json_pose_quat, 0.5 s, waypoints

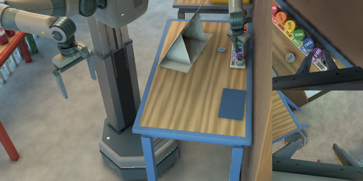R 410 -532 459, 0 0 -100, 0 -100 0, 128. L 469 481 55, 2 24 -97, 100 -8 0, 44. Base. Camera 1394 -998 1356, -59 44 -67, 67 73 -11
{"right": {"position": [0.410, -0.532, 0.459], "rotation": [0.001, -1.000, 0.000, 0.001], "gripper": 0.128}, "left": {"position": [0.469, 0.481, 0.055], "rotation": [0.082, -0.729, -0.674, -0.090], "gripper": 0.044}, "base": [0.000, 0.000, 0.000]}

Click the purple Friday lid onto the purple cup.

{"right": {"position": [0.411, -0.531, 0.459]}, "left": {"position": [0.469, 0.482, 0.055], "rotation": [0.081, -0.730, -0.674, -0.086], "gripper": 0.062}}
